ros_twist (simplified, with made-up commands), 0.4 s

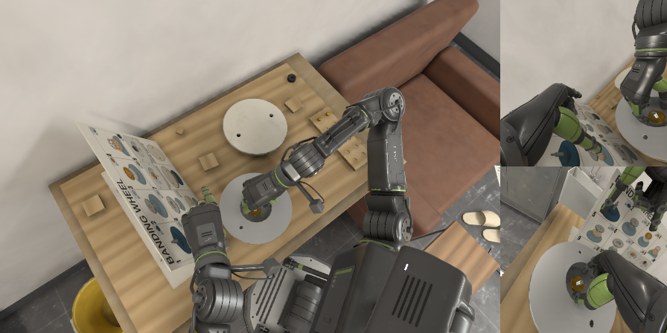R 369 -124 115, 3 2 -100, 64 77 3, 24, tips 15 20 124, 15 74 125, 6 43 74, -10 40 66, -21 39 59. L 452 -25 238, 28 -33 -90, -59 68 -43, 71, tips 15 12 123, 15 -104 124, 6 -43 74, -10 -40 67, -21 -39 60. Base. Camera 339 115 904, 11 -40 -91, -90 -44 8

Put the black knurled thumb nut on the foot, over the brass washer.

right_twist: {linear: {x: 0.002, y: -0.001, z: 0.061}, angular: {x: 0.00, y: 0.00, z: 0.00}}
right_gripper: {position: 0.027}
right_thumb: {thumb_x: 0.000, thumb_y: -0.004, thumb_z: 0.000}
right_index: {index_x: -0.001, index_y: 0.006, index_z: 0.000}
right_middle: {middle_x: 0.000, middle_y: 0.000, middle_z: 0.000}
right_ring: {ring_x: 0.000, ring_y: 0.000, ring_z: 0.000}
right_little: {little_x: 0.000, little_y: 0.000, little_z: 0.000}
left_twist: {linear: {x: 0.000, y: 0.000, z: 0.000}, angular: {x: 0.00, y: 0.00, z: 0.00}}
left_gripper: {position: 0.071}
left_thumb: {thumb_x: 0.000, thumb_y: 0.000, thumb_z: 0.000}
left_index: {index_x: 0.000, index_y: 0.000, index_z: 0.000}
left_middle: {middle_x: 0.000, middle_y: 0.000, middle_z: 0.000}
left_ring: {ring_x: 0.000, ring_y: 0.000, ring_z: 0.000}
left_little: {little_x: 0.000, little_y: 0.000, little_z: 0.000}
cmd_vel: {linear: {x: 0.000, y: 0.000}, angular: {z: 0.000}}
